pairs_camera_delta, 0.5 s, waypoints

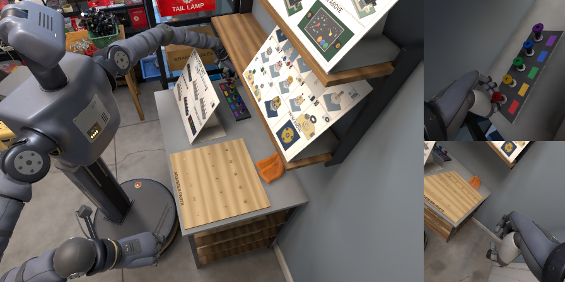R -172 294 690, 1 58 81, 93 -31 22, 11, tips 17 28 107, 17 66 108, 6 43 74, -10 40 66, -21 39 60. L 102 -358 1506, -13 56 82, -98 -22 0, 20, tips 15 -30 124, 24 -65 125, 6 -64 125, -10 -43 56, -22 -42 51. Base. Camera 1082, -1 -58 -81

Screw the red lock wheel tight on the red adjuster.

R: position x=+0 y=+0 z=+0 grip=+1 thumb thumb_x=+0 thumb_y=+0 thumb_z=+0 index index_x=+0 index_y=+0 index_z=+0 middle middle_x=+0 middle_y=+0 middle_z=-1 ring ring_x=+0 ring_y=+0 ring_z=+0 little little_x=+0 little_y=+0 little_z=-1 | L: position x=+0 y=-2 z=-1 rotation rx=-0.1 ry=-6.1 rz=-8.4 grip=+4 thumb thumb_x=+0 thumb_y=+2 thumb_z=+0 index index_x=+0 index_y=-3 index_z=+0 middle middle_x=+0 middle_y=-3 middle_z=+0 ring ring_x=+0 ring_y=+0 ring_z=+0 little little_x=+0 little_y=+0 little_z=+0 | base forward=+0 left=+0 turn_left=+0.0
